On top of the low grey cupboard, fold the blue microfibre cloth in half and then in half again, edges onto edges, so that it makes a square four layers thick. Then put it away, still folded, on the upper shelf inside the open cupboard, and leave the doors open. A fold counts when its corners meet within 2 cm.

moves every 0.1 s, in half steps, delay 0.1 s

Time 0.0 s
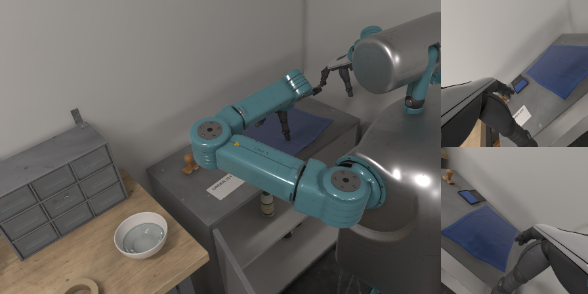C538 R580675548500600500437500578096t515488623i521606624m504606625e660660528 L518671491500600500563500423096t515512623i521394624m504394625e478629424

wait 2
R495502497496500502500
R490506491489502505500
R482510483482502509500e500500500
R477510477476504515500e503498499
R472510469469506518500e500500500
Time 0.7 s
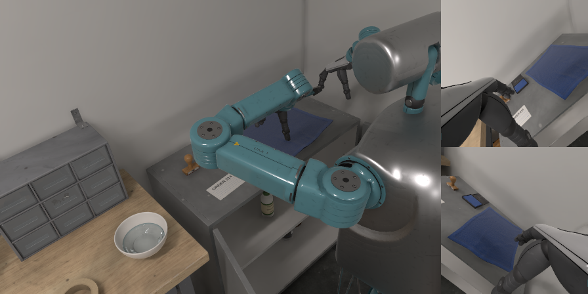C538 R577677545495599490438504578096t515488623i521606624m504606625e660661528 L518671491500600500563500423096t515512623i521394624m504394625e478629424

R465510462459510521500e496504499
R459506458451512522500e496504499
R455502453443516524500e497504501
R454494450433520525500e497504501
R453482452423524525500e498506499
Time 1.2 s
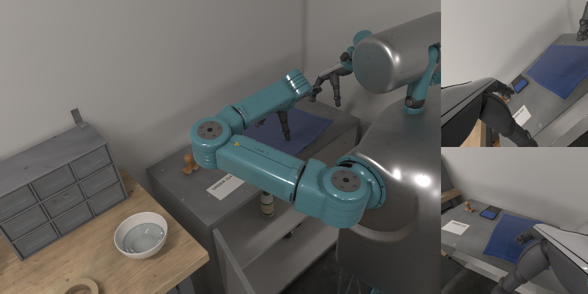C538 R565678532472583451444528578096t515488623i521606624m504606625e659661528 L518672491500600500563500423096t515512623i521394624m504394625e478629424

R450472456417530523500e497506498
R449460465409534521500e496506499
R449450480398538518500e496506499
R451442501391542516500e496508499
R454438522383544513500e497508498
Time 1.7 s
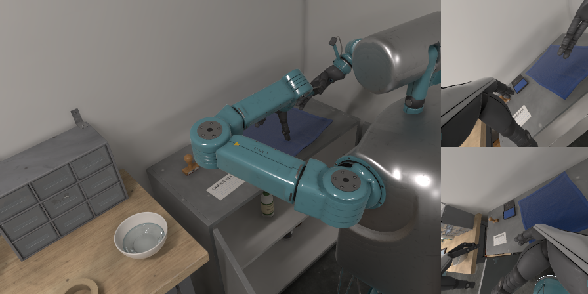C538 R550665522440514421455575548096t515488623i521606624m504606625e658663528 L518672491500600500563500423096t515512623i521394624m504394625e478629424

R459440547376546508500e497508498
R464448572370546504500e496508499
R471462596364546502500e496510499
R479478616361546503500e497508498
R493484633363546509500e499506497
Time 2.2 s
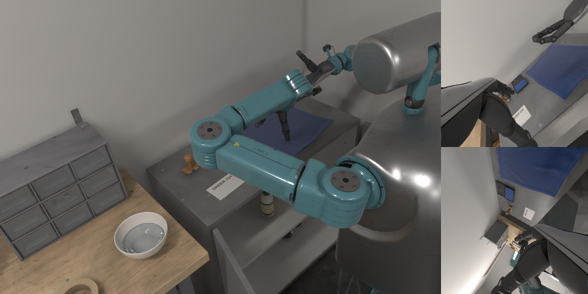C538 R540648543417445486453580463096t515488623i521606624m504606625e656665528 L518672491500600500563500423096t515512623i521394624m504394625e478629424

R514476640380552520500e504502498
R531472639398556523500e512500496
R543482637405556523500e506496499
R545508634402556523500
R546536625399552521500
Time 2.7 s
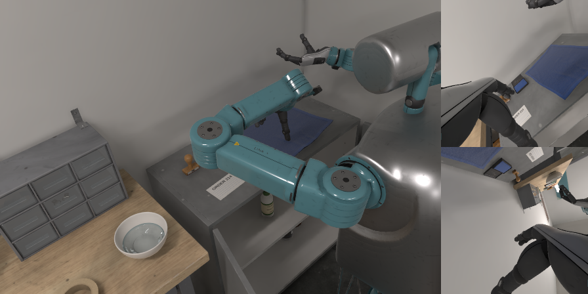C538 R547645584444466575418510444096t515488623i521606624m504606625e657665528 L518671491500600500563500423096t515512623i521394624m504394625e478629424

R545560605398548518500e486494507
R546574579400546517500e484494509
R541584550402542513500e484496506
R536588525408538511500
R531584504412534508500
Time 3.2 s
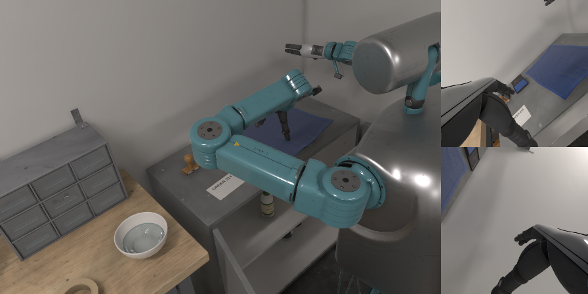C538 R560667607482544588406466498096t515488623i521606624m504606625e653664529 L518671491500600500563500423096t515512623i521394624m504394625e478629424

R527576489418532507500
R522560486426532506500
R516542484432530505500e473484511
R512528482439528505500e475478512
R509518480447526503500e474480509
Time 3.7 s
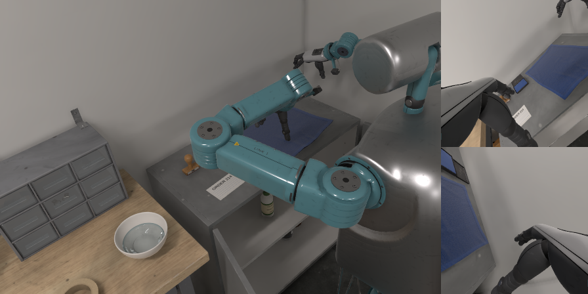C538 R567685603497589546414474544096t515488623i521606624m504606625e647662531 L518672491500600500563500423096t515512623i521394624m504394625e478629424

R505512479456522501500e476484508
R503508478463518501500
R502504479468514500500
R501500484476510500500
R501500488486506500500
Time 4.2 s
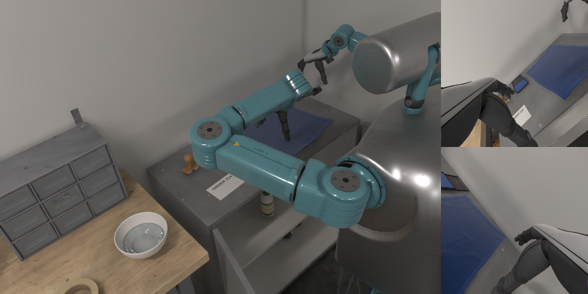C538 R568688595500600505426496567096t515488623i521606624m504606625e642658533 L518672491500600500563500423096t515512623i521394624m504394625e478629424

R499500494493504500500
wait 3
R500498500
L500498500
Re502504504 Le499504502
R500498500e503510507 Le497510505
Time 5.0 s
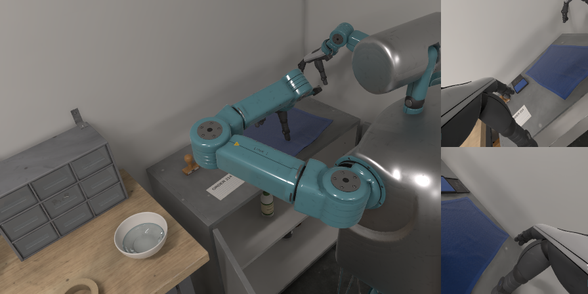C538 R568688594500600500428500569096t515488623i521606624m504606625e640658533 L518671491500600500563500423096t515512623i521394624m504394625e478629424

Re502514508 Le498512506
R500498500e501516510 Le497512508
Re501520510 Le497514508
Re498524511 Le496516509
Re497524512 L500498500e498518511
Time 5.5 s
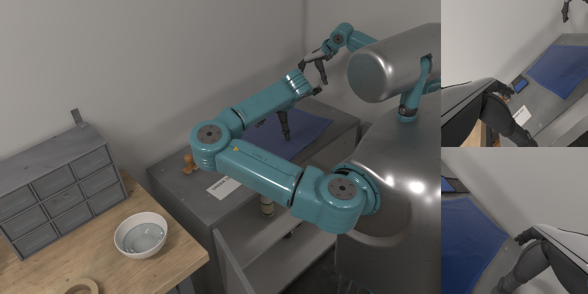C538 R568688594500600500428500569096t515488623i521606624m504606625e640662536 L518671491500600500563500423096t515512623i521394624m504394625e477632426

Re498524513 Le497520512
Re497526515 Le497520512
R500498500e494528516 Le498520513
Re493528514 Le498520513
Re493526514 Le498520513
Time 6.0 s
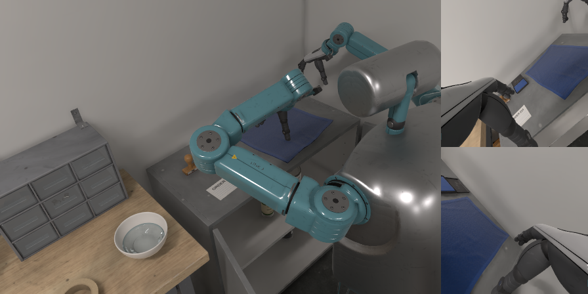C538 R568688594500600500428500569096t515488623i521606624m504606625e640669539 L518671491500600500563500423096t515512623i521394624m504394625e476638429

Re493526514 Le498520513
Re493526514 Le498520513
Re490526515 Le500520514
R500500500e491524513 Le500518514
R500502500e492520512 L500502500e499516512
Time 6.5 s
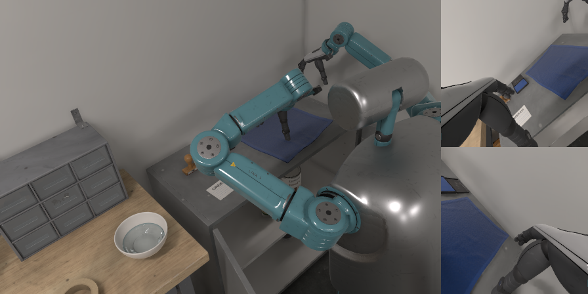C538 R568688594500600500428500569096t515488623i521606624m504606625e638676543 L518671491500600500563500423096t515512623i521394624m504394625e475643432

Re493518510 Le501512510
Re492514509 Le500512507
Re494510506 Le500508507
R498502499e495506504 L499502502e499506504
Re498504503
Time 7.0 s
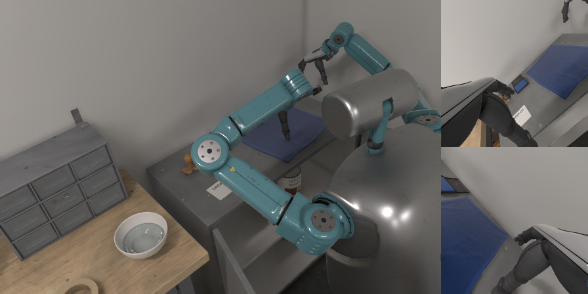C538 R568688594500600500428500569096t515488623i521606624m504606625e636681546 L518671491500600500563500423096t515512623i521394624m504394625e475647435

hold
hold
hold
hold
R499504502 L499504504m500501500
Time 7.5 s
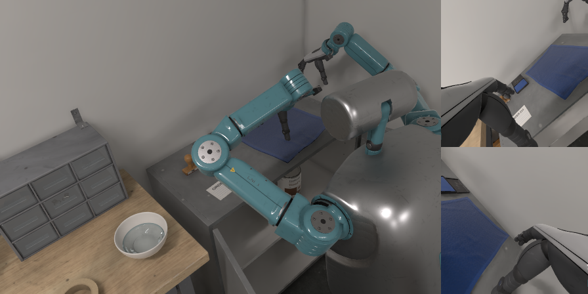C538 R568688594500600500428500569096t515488623i521606624m504606625e636681546 L518671491500600500563500423096t515512623i521394624m504394625e475647435

R496508502t500506501i500494501m500494500 L499514519t500494501i500506501m500506500e503494499
R489514502t500511501i500489501m500488500 L497524537500498500500t500489501i500511501m500512500e509486501
R483522503t500511501i500488501m500488500 L494538556501496498500t500489501i500512501m500512500e508498510
R479530505t500512500i500488500m500488500 L491548574502494497500t500487500i500512500m500512500e511514527
R479530505t500512500i500489500m500488500 L491552581t500488500i500511500m500512500
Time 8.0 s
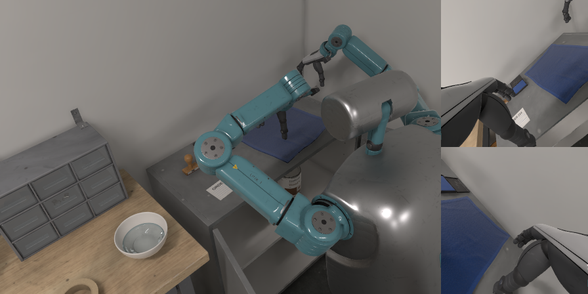C538 R566691594500600500427500569084t515497624i521595626m504596625e635682546 L518676498501600500565500424083t515503624i521405626m504404625e477646436

R478530504t500512500i500489500m500488500 L493554582503496499500t500488500i500511500m500512500
R476530503t500513500i500489500m500488500 L492556584504494498500t500487500i500511500m500512500
R475530505t500512500i500489500m500489500 L491556585504494498500t500494500i500507500
R479530505t500509499i500494499m500497499 L491556585504494498500t500490499i500506499m500503499
R478530504t500499500i500499500m500499500 L493556585503494499500t500501500i500502500m500502500
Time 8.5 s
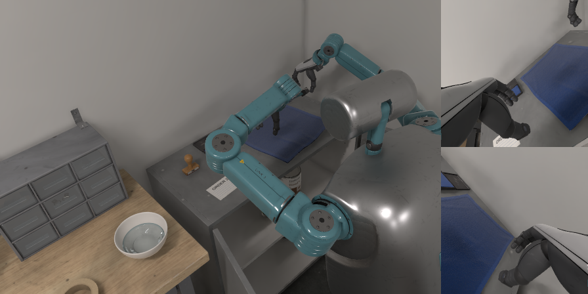C538 R560699595500600500428500569049t515515624i521579626m504579625e631686546 L515691520503600501568499427050t515486624i521421626m504421625e483654447

R478530504t500501500i500498500m500497500 L493556585503494499500t500497500i500504500m500504500
R478532504t501510499i500491499m500495500 L492556584504496498500t500494500i500504500m500502500e544534542
R478538504t500501500i500498500m500499500 L492560579504496498500t502476495i500515497m500507498e548534540
R478546504t500507499i500495499m500497499 L492564577t500499500i500501500m500501500e554538539
R482556505t499496500i500504500m500500501 L495568569503498499500e554540534
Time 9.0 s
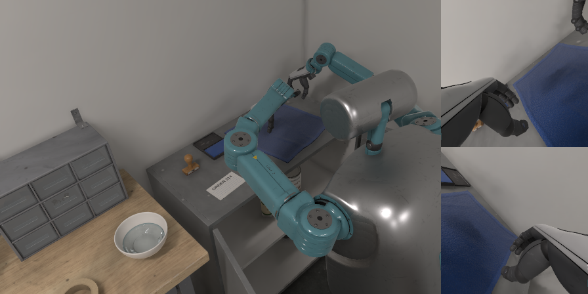C538 R554708596500600500427500569035t516523624i521571625m504574625e628689546 L513706543504600503572499430035t516476624i521428625m504425625e494664459

R486564503498500499500i500502500m500499500 L497568558
R489552502t500496501i500503501 L498556542
R492536502 L498538528
R497518501 L498518513
R500506500 L499506504
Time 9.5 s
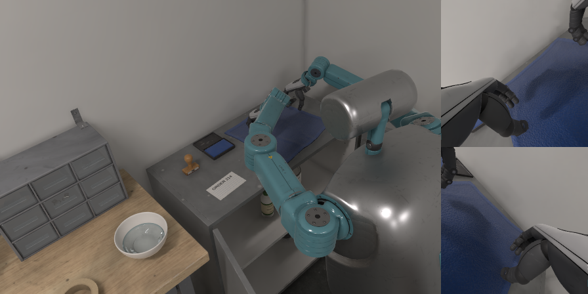C538 R550721597501600499427501569040t515519624i521574625m504574625e626695545 L512721556504600504572499431040t515481624i521426625m504426625e507673466

R500500500
hold
R500502500 L500504500
R499514497502500501500 L500516500
R499524497 L500526500
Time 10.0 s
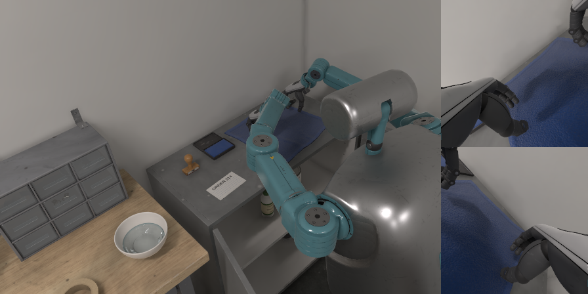C538 R550722597500600500427500569040t515519625i521574626m504574625e626696544 L512723557504600504572500431040t515481624i521426625m504425625e508674467

R501526498 L502526501
R500518500 L500520500502500501500
R500514500 L501514498
R500510500 L500510500
R500506500 L502508501
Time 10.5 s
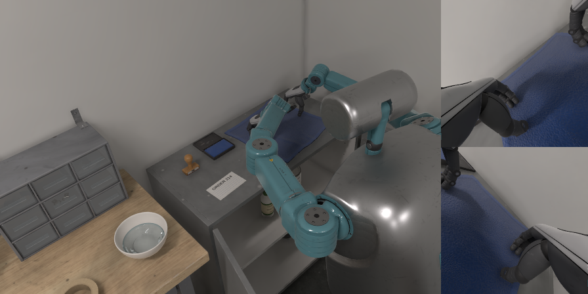C538 R550728597500600500428500569040t515519625i521574626m504574625e627698544 L512728557504600505572501431040t515481624i521426625m504425625e507677467

R500506500 L502508501
L500508500
Rt500501500m500501501 Li500499500
R500506500
hold
Rt500504500i500497500m500497500 Lt500498500i500502500m500502500
Rt500506500i500494500m500495500 Lt500496500i500504500m500504500
Rm500495500 Li500505500
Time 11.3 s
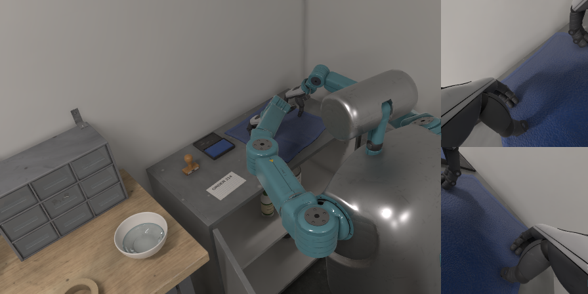C538 R550728597500600501428499569039t515520625i521574626m504574625e627699543 L512728557504600505572501431040t515481624i521426625m504425625e508677467

R500508500t500505500i500494500m500495500 Lt500496500i500505500m500504500
Rt500505500i500494500m500495500 Lt500496500i500505500m500504500
Rt500505500i500494500m500495500 Lt500496500i500505500
Rt500505500i500494500m500495500 Lt500496500i500505500m500504501
Rt500506500i500493500m500495500 Lt500496500i500505500m500504501
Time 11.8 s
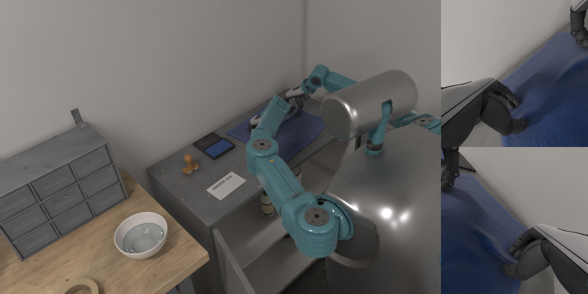C538 R550728597500600501428499569024t515526625i521565626m504566625e627699543 L512728557504600505572501431030t515477624i521433625m504431625e508677467

Ri500493500m500495500 Lt500495500i500505500m500504501
Rt500506499i500493499m500495500 Lt500495500i500505500m500505500
Rt500506499i500493499m500495500 Lt500495500i500505500m500505500
Ri500493499m500495500 Lt500495500i500506500m500505500
Rt500504500i500495500m500495500 Lt500495500i500506500m500505500
